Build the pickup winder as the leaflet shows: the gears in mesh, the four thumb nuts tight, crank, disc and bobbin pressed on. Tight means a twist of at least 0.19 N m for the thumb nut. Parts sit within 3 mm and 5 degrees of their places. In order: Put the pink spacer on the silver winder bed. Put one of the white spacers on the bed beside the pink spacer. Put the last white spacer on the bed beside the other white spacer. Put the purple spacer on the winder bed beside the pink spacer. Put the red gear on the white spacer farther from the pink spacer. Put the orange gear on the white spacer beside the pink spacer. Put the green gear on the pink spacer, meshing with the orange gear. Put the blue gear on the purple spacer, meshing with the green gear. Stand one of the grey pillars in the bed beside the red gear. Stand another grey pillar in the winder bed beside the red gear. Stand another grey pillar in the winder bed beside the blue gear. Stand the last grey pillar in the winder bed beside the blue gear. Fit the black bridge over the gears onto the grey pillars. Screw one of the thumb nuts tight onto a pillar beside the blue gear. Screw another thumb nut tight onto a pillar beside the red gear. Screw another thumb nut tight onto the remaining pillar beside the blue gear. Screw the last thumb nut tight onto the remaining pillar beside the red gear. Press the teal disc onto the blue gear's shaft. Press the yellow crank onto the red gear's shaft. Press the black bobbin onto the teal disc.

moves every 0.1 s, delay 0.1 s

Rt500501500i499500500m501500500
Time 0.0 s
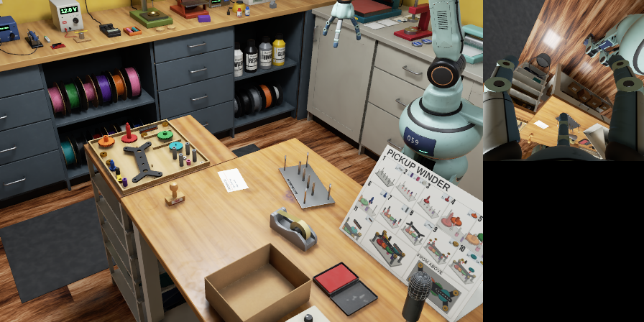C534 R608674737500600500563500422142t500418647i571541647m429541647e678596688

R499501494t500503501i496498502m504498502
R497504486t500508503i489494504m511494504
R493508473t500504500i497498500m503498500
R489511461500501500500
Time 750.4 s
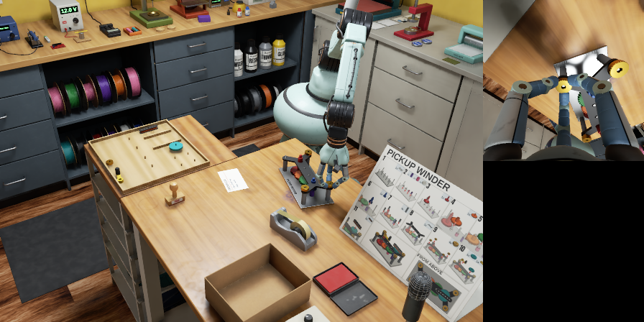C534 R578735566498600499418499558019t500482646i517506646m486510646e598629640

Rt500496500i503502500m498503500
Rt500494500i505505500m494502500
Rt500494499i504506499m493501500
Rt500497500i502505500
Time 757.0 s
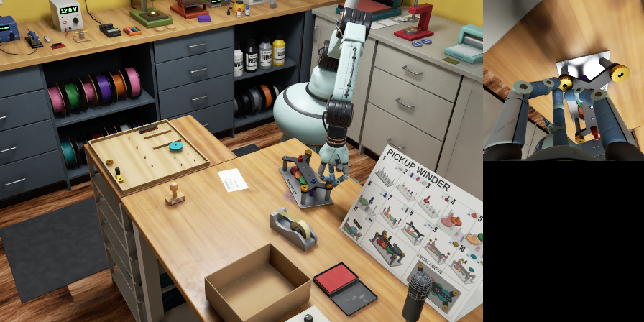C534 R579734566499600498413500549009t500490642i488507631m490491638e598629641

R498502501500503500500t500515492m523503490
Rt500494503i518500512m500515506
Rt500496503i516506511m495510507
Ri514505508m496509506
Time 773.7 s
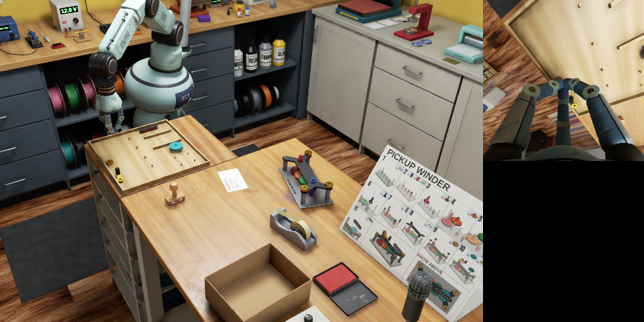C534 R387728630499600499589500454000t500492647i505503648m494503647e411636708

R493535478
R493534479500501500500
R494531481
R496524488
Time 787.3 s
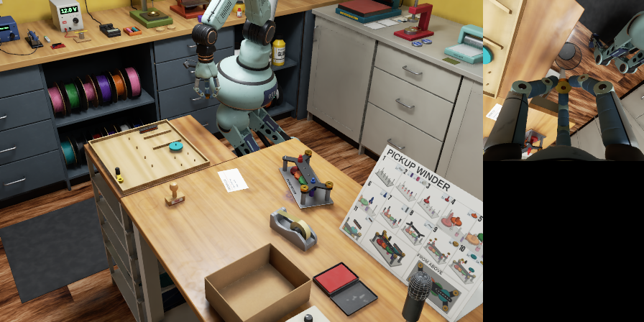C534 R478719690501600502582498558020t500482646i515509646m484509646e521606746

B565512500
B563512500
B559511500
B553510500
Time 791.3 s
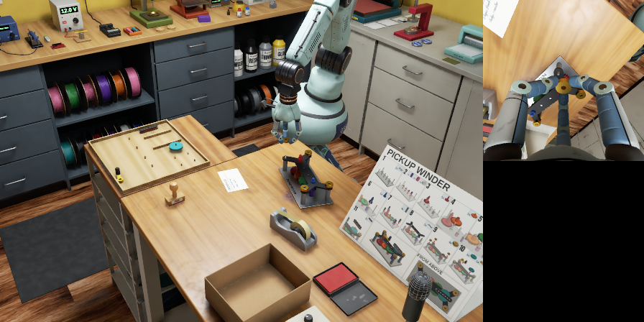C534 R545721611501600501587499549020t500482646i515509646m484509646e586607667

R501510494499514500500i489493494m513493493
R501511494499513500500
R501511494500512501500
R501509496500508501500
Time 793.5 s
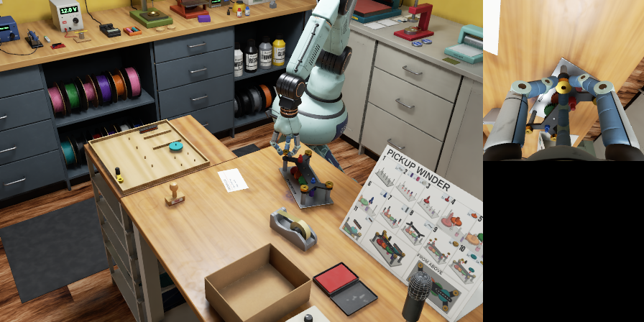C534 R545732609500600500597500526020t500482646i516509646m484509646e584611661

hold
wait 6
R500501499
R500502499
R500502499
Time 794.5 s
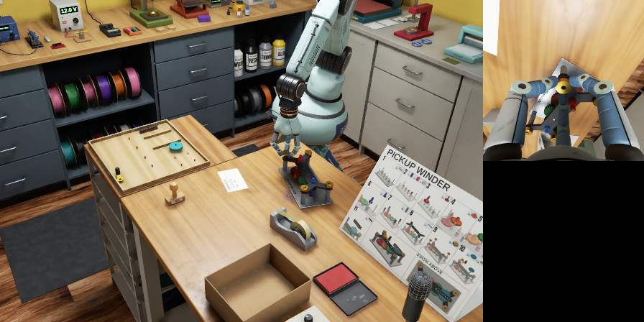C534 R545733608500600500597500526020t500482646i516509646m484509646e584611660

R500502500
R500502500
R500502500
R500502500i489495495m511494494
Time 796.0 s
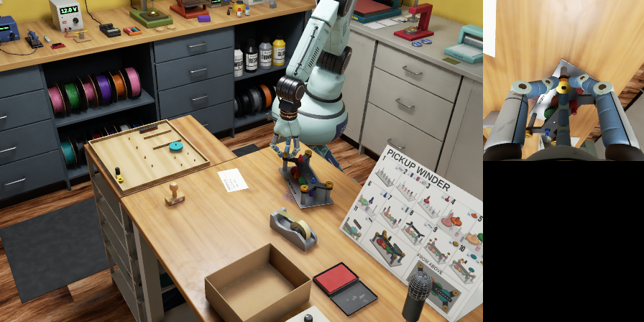C534 R545734608500600500598500519017t500484645i515508646m486508645e584612659

R500499500500535500500
R500499500500546500500
R500499500500550500500
R500499500500552500500
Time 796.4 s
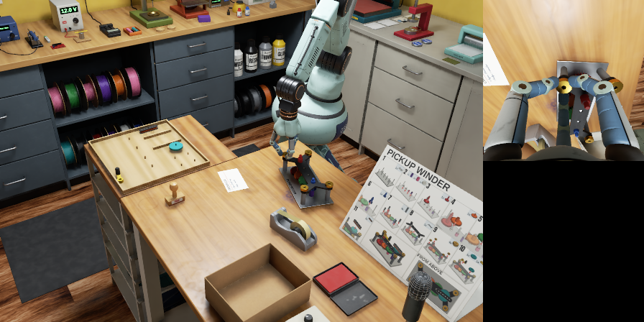C534 R545734608500600500595500467017t500484645i515508646m486509645e584612659

R500500500500552500500i488494494
R500500500500551500500
R500499500500551500500
R500499500500552500500
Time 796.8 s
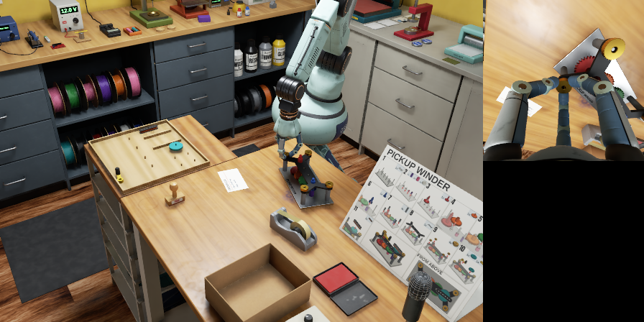C534 R545734608500600500536500407017t500484645i515508646m486509645e583612659

R500499500500551501500
R500499500500552501500
R500499500499551500500
R500499500499552500500
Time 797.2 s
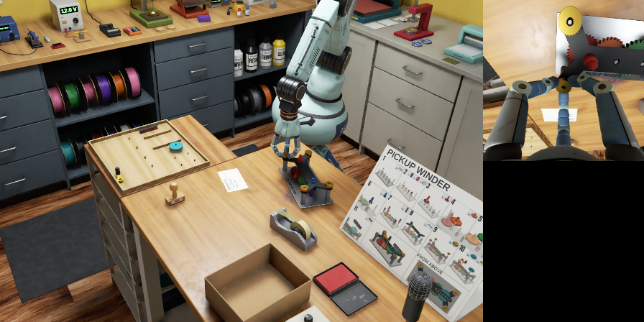C534 R545734609499600500461500408017t500484645i515508646m486509645e584612659

R500499500500551500500
R500499500500551500500
R500499500500551500500
R500499500500551500500
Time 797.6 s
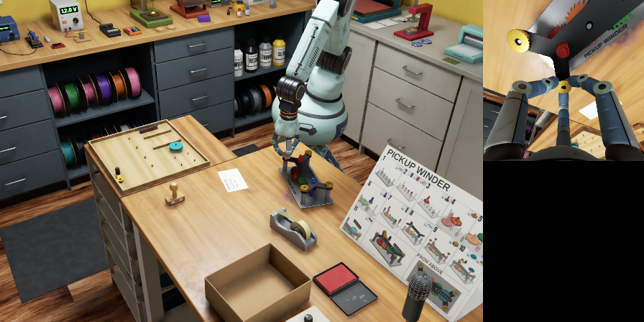C534 R545734609500600500412500452017t500484645i515508646m486509645e584612659

R499499500500552500500
R499499500500552500500i487495494m510492495
R500499500500552500500
R500499500500551500500
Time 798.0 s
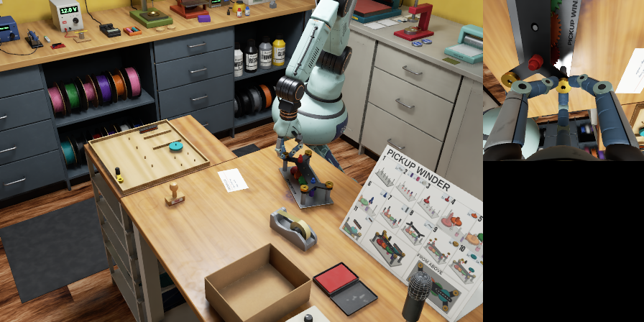C534 R545734608500600501404500527017t500483645i514508646m485508645e583612659

R500499500500551501500
R500499500500552501500
R500499501499552500500
R500499501499551500500
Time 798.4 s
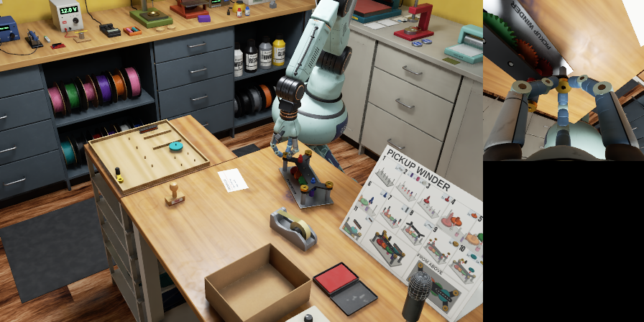C534 R545734608500600500450500587017t500484645i514508646m485508646e583612659

R500499501500551500500
R500499500500550500500
R500499500500541500500i489494495m512494494
R500499500500529500500
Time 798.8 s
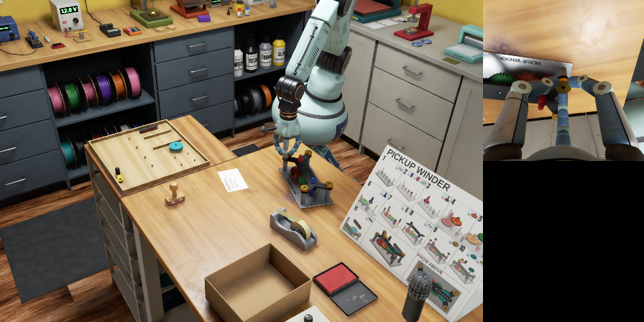C534 R545734609500600500527500596017t500483645i514508646m485508646e583612659

R500499500500516500500
hold
hold
hold
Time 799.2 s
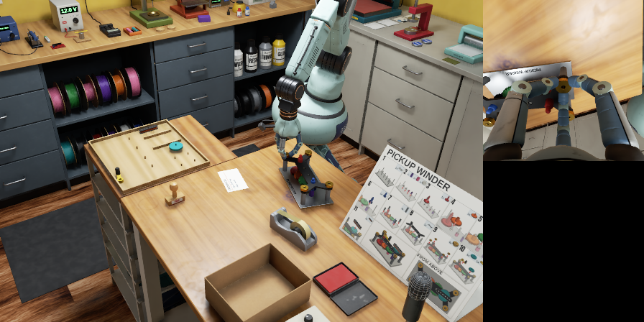C534 R545734609500600500541500591017t500483645i514508646m485508646e583612659

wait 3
Rt500504498i494497497m506496497
Rt500499500i499500500m501500500
Rt500498500i502501500m498501500
Rt500496500i503502500m497502500
hold
Rt500499500i502501500
Rt500499500i503502500m498501500
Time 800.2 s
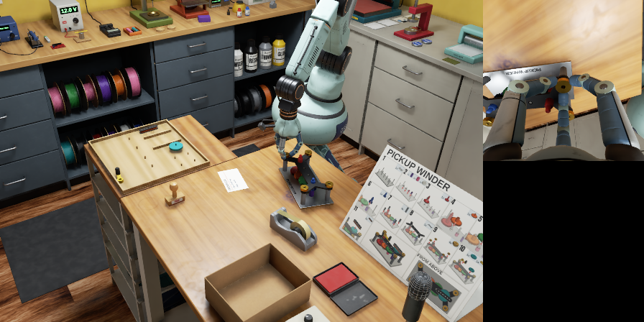C534 R545734609500600500541500591025t500479645i518510646m482510646e583612660

Rt500499501m498501500
Rt500498501
Rt500498501
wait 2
R500497500
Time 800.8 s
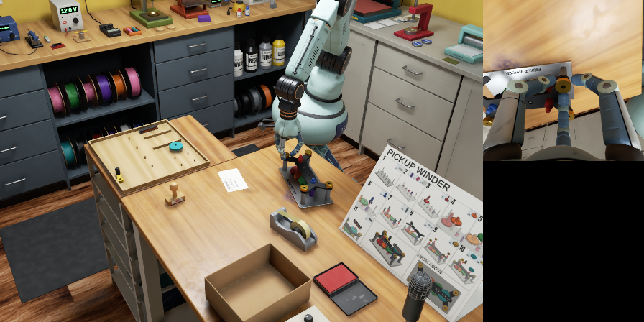C534 R545734609500600500541500591030t500477646i520511646m480511646e583612660

R500495500500498500500
R500496500500489500500
R500499500500477500500
R500500500500463500500
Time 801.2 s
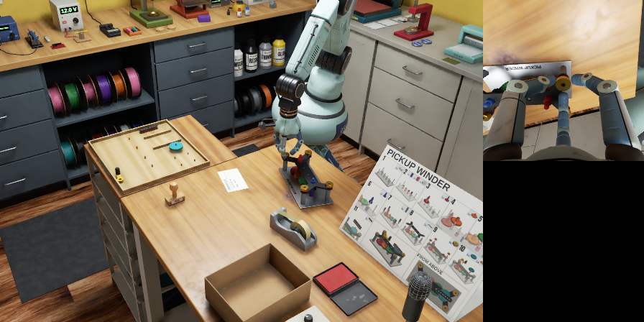C534 R545733609500600500524500597030t500477646i520511646m480511646e584612660

R500500500500452501500
R500500500500446501500
R500500500500446500500
R500500500500445500500
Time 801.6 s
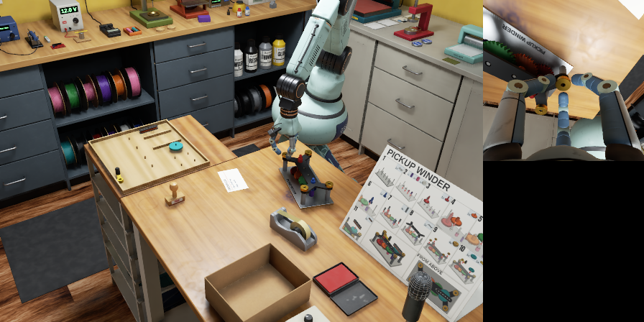C534 R545733609499600500459500591030t500477646i520511646m480511646e584611660

R499500500500446500500
R500500500500446500500
R500500500500446500500
R501500500500445500500
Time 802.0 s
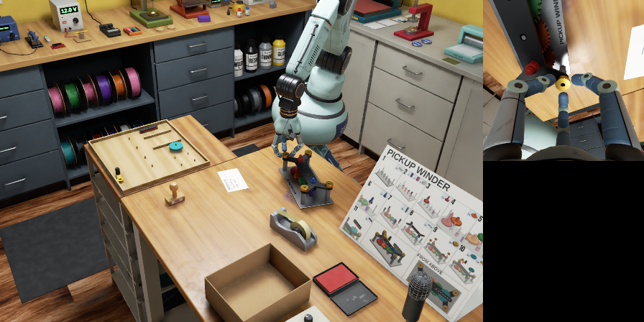C534 R545733609500600499406500533030t500477646i520511646m480511646e584611660

R500500500500445500500
R500500500500446500500
R500500500500445500500
R500500500500445500500
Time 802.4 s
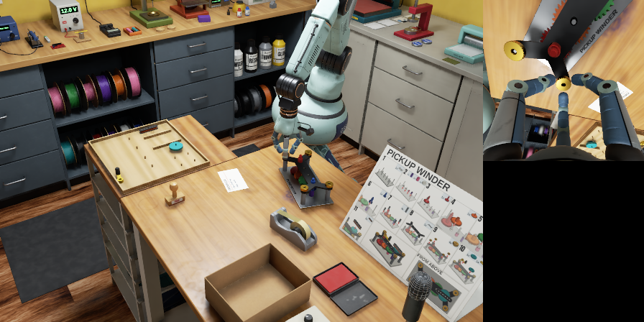C534 R545733609500600499417500445030t500477646i520511646m480511646e584611660

R500500500500445500500
R500500499500446500500
R500500499500446500500
R500500500500446500500
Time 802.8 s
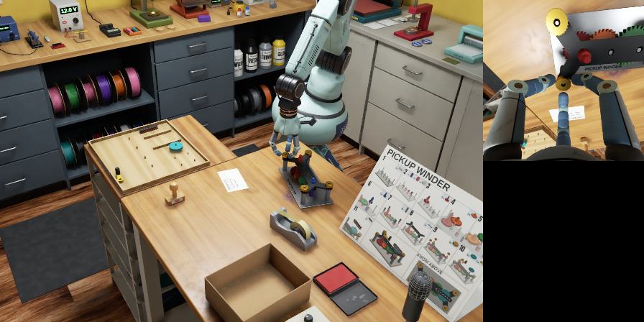C534 R545733608501600499473500404030t500477646i520511646m480511646e584612660

R500500501499446500500
R500500500499446500500
R500500500500446501500
R500500500500445501500
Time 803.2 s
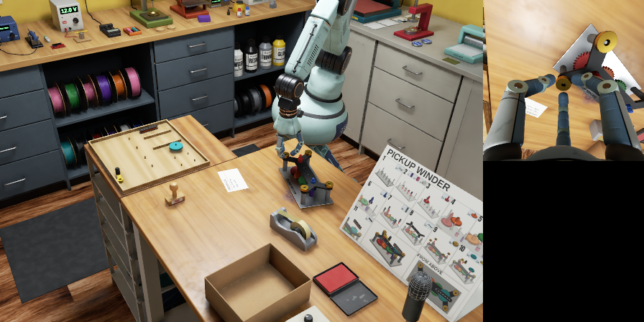C534 R545733608501600499552499414030t500477646i520511646m480511646e583612660

R500500500500445500500
R499500500500445500500
R500500500500447501500
R500500500500457501500
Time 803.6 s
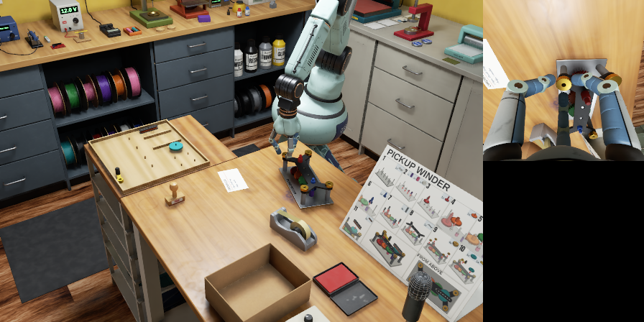C534 R545733608501600500599499488030t500477646i520511646m480511646e584612660

R500500500500469500500
R500503500500483500500
R500505500
R501504500
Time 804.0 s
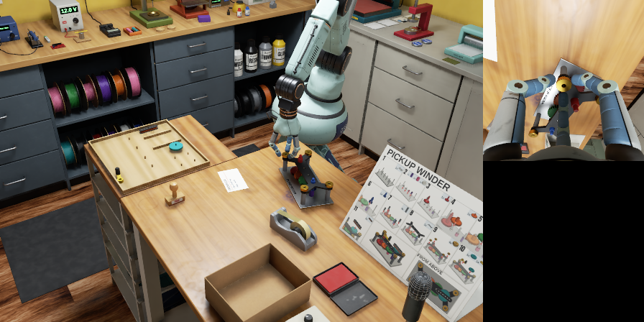C534 R545733608500600500598500518030t500477646i520511646m480511646e584612660

hold
hold
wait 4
Rt500505500i496498500m504498500
hold
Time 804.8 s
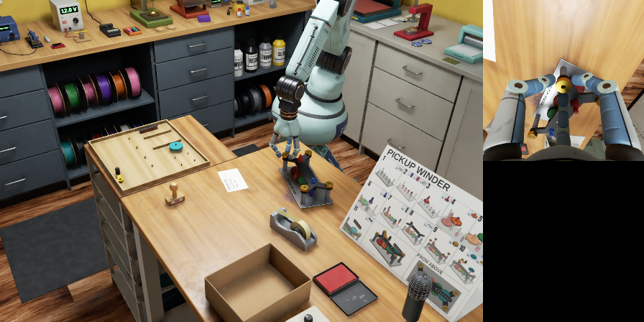C534 R545734608500600500598500518030t500477647i520511646m480511646e583612659

Rt500505500i496498500
Rt500501500i498499500
Rt500504498i495497498m505497498
Rt500508496i490494495m510494495
Rt500511495i487492493m513492493
Rm512493493
R500500500
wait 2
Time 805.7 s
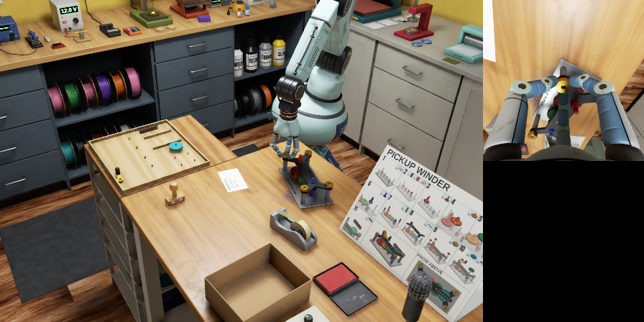C534 R545734608500600500598500518020t500482646i516509646m484509646e583612659

hold
R499500501500502500500
R499500501500511500500
R500500501500523500500
R500500500500538500500
R499500500500549500500
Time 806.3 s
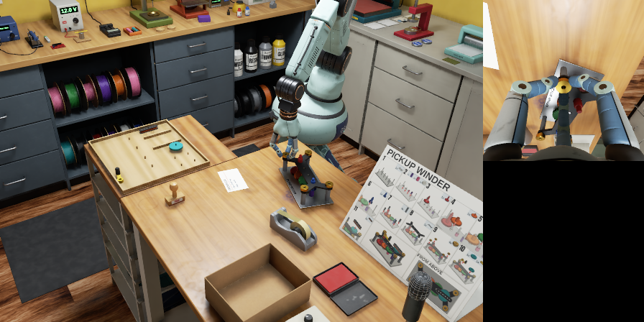C534 R545734609500600500600500493020t500482646i516509646m484509646e583612659

R499500501500553500500
R500500501500554500500
R500499501500555500500
R499499501500555500500
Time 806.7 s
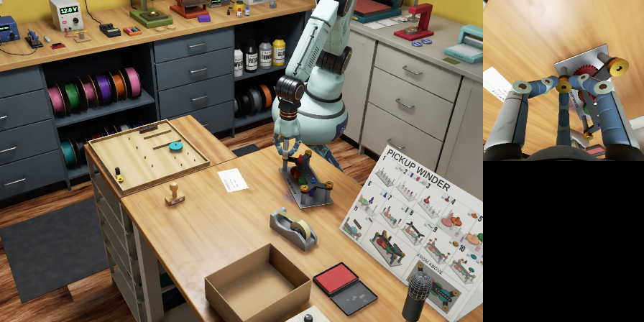C534 R545734609500600500573500431020t500482646i516509646m485510646e583612659

R499500501500554500500m511491494
R499500500500554500500
R500500500500554500500
R500499500500554500500
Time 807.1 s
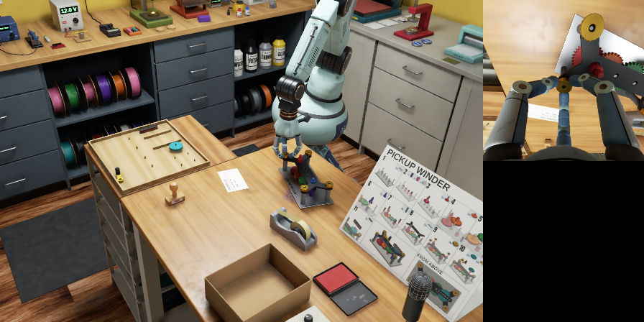C534 R545734609500600500499500400020t500483646i516509646m485510645e583612659

R500499501500555500500i487494493m510491494
R499499501500555500500
R499499500500555500500
R499499500500554500500
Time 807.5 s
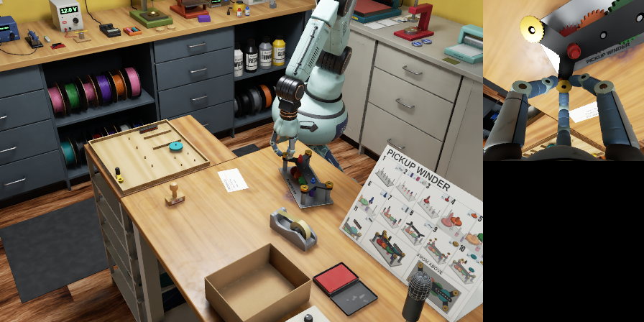C534 R545734609500600500420500440020t500482646i517509646m485509645e583612659

R499499500500554500500
R499499500500554500500
R499499500500554500500
R499499500501554500500
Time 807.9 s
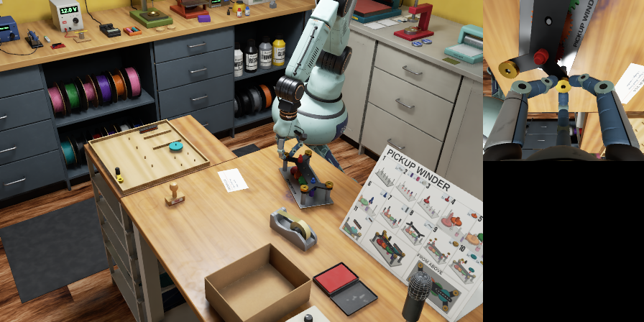C534 R545734609500600500400500507020t500482646i516509646m485509645e583612659

R499499500501554500500
R499499500500555501500
R499499500500555501500
R499499500500555501500
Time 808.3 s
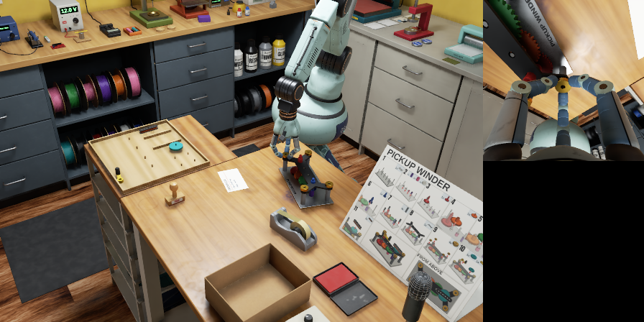C534 R545734609501600501445500584020t500481646i515509645m484508646e583613659

R499499500500554500500
R499499500500553500500t500511495i489495495
R499499500500544500500
R499499500500531501500
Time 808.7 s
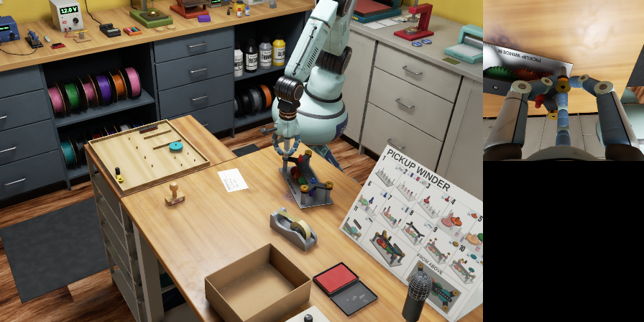C534 R545734609501600500513500599020t500482646i515509645m483508646e583613659

R499499500500517501500
hold
Ri490493494
hold
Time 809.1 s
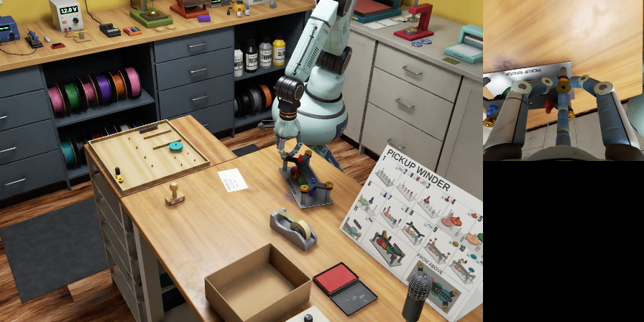C534 R545734609501600500542500591020t500482646i515510646m483508646e583612659

hold
Rt500505498i495496497m507496497
Rt500501500i500501500m501500500
Rt500498500i502501500m498501500
Rt500497500i503502500m497501500
R500500500i502501500
hold
Rt500499500
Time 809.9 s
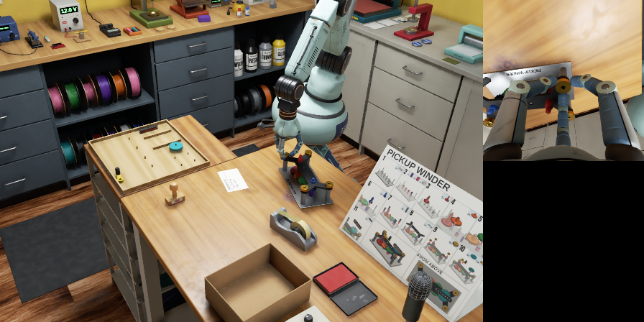C534 R545734608500600500541500591027t500479646i518512646m480510646e583612659

Rt500498500i501500500m500501500
Ri502500501
hold
Rm500501500
Ri501500500
hold
R500498500
R500496501
R500495501500494500500
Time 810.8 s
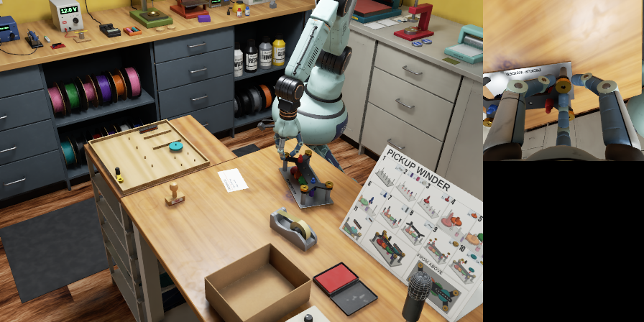C534 R545734609500600500541500591030t500477646i520512647m480512646e583612660

R500497500500483500500
R500499499500470500500
R500500500500456500500
R500500500500448500500
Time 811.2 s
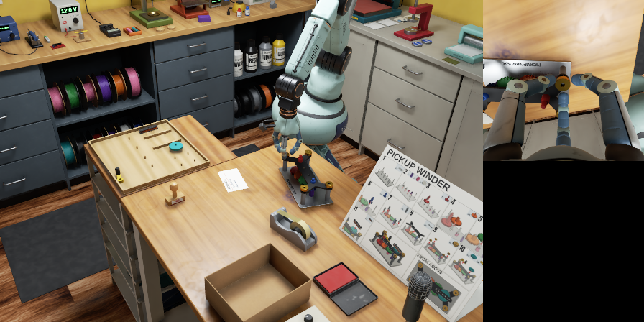C534 R545733609500600500517500599030t500477646i520512647m480512646e584612660

R500500500500445500500
R500500500500446500500
R500500500500446500500
R500500500500445500500
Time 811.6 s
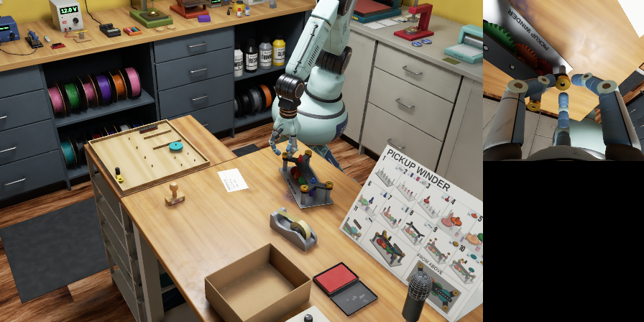C534 R545733609500600500442500581030t500477646i520512647m480512646e584612660

R500500501500445500500
R500500501500446500500
R500500500500445500500
R500500499500446500500
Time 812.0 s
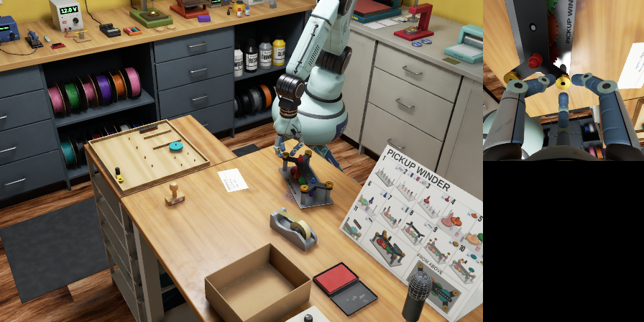C534 R545733609500600500401500513030t500477646i520512647m480512646e584612660

R500500500500446500500
R500500500500445500500
R500500500500445500500
R500500500500446500500
